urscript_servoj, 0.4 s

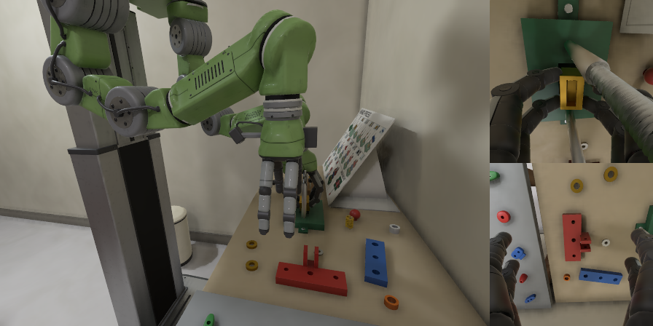R joints 6 -26 81 58 59 -147 -36, 460 -236 158, 0 0 -100, 0 100 0, 126, tips 18 -74 147, 18 74 147, -18 74 147, -18 -74 147. L joints -28 -5 42 67 132 121 -13, 484 11 49, 14 5 -99, 99 2 14, 20, tips 18 18 146, 18 -18 145, -18 -17 145, -18 18 146. Torso joints 740. Base. Camera 513 -601 345, -30 91 -28, 95 29 -6
servoj([0.0977, -0.4546, 1.4109, 1.0058, 1.0349, -2.5677, -0.6308]) # right
rq_move(0) # right
set_thumb([0.018, -0.074, 0.147]) # right
set_index([0.018, 0.074, 0.147]) # right
set_middle([-0.018, 0.074, 0.147]) # right
set_ring([-0.018, -0.074, 0.147]) # right
servoj([-0.4956, -0.0928, 0.7303, 1.1623, 2.3086, 2.1047, -0.2182]) # left
rq_move(215) # left
set_thumb([0.018, 0.018, 0.146]) # left
set_index([0.018, -0.018, 0.145]) # left
set_middle([-0.018, -0.017, 0.145]) # left
set_ring([-0.018, 0.018, 0.146]) # left
set_torso([0.740])
set_base([0.000, 0.000, 0.0000])

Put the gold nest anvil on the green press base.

servoj([-0.4937, -0.0998, 0.7157, 1.1686, 2.3223, 2.0812, -0.2047]) # left
rq_move(245) # left
set_thumb([0.018, -0.005, 0.135]) # left
set_index([0.018, 0.013, 0.130]) # left
set_middle([-0.018, 0.015, 0.129]) # left
set_ring([-0.018, -0.015, 0.129]) # left
set_base([0.000, 0.000, 0.0002])
